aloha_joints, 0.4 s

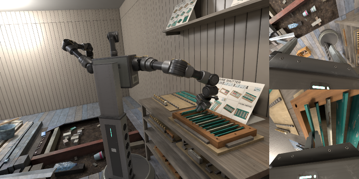R joints 93 131 -117 78 -67 39 -92, 28 -675 90, 44 37 -82, -63 -52 -57, 7. L joints 2 129 7 123 -73 37 130, 335 493 398, 0 0 -100, 0 -100 0, 110. Torso joints 814. Base. Camera -1145 -688 560, 89 39 -24, 38 -92 -11
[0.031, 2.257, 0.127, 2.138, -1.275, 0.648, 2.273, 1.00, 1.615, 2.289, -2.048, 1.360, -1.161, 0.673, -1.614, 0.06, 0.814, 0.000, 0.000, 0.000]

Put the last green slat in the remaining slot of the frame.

[0.031, 2.257, 0.127, 2.138, -1.275, 0.648, 2.273, 1.00, 1.677, 2.295, -2.101, 1.387, -1.128, 0.621, -1.583, 0.00, 0.814, 0.000, 0.000, 0.000]
